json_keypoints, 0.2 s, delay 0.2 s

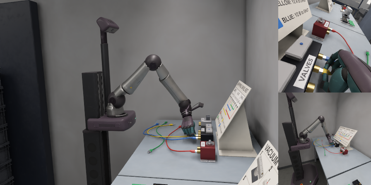R 558 -46 24, 31 -9 -95, -11 -99 5, 1, tips 15 36 105, 18 57 108, 7 45 63, -10 44 56, -22 42 51. Base. Camera 600 -1560 510, -24 96 -13, 97 23 -5
{"arm": {"points": [520.5, -35.3, 137.7, 558.7, -35.4, 23.5, 556.5, -55.8, 24.6], "thumb": [15.0, 35.7, 104.9], "index": [18.3, 57.4, 108.2], "middle": [6.7, 45.2, 62.7], "ring": [-9.8, 43.5, 56.0], "little": [-22.3, 41.6, 51.2]}, "base": [0.0, 0.0, 0.000]}

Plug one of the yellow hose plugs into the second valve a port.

{"arm": {"points": [517.6, -36.8, 138.3, 555.3, -36.0, 24.0, 553.7, -55.9, 25.1], "thumb": [20.4, 53.4, 94.2], "index": [23.5, 36.3, 93.8], "ring": [-10.0, 43.0, 55.2], "little": [-22.1, 41.5, 51.3]}, "base": [0.2, 0.0, 0.000]}
